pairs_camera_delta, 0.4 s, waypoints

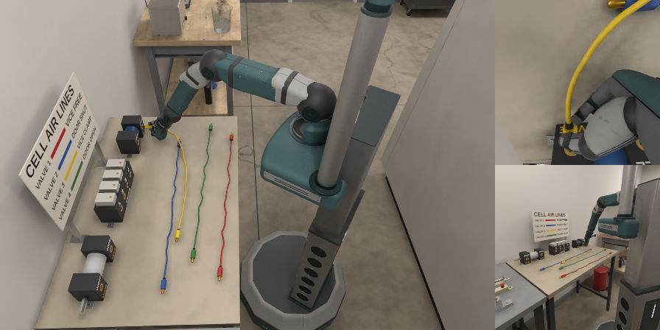R -435 -171 1551, -73 -30 61, 3 88 47, 4, tips 16 33 124, 16 60 125, 6 45 63. Base. Camera 1107, 1 -66 -75

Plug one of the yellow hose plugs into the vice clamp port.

position x=-4 y=+0 z=+0 rotation rx=-0.2 ry=+0.2 rz=+0.3 grip=-4 thumb thumb_x=+2 thumb_y=+20 thumb_z=-8 index index_x=+4 index_y=-20 index_z=-8 middle middle_x=+0 middle_y=+0 middle_z=+0
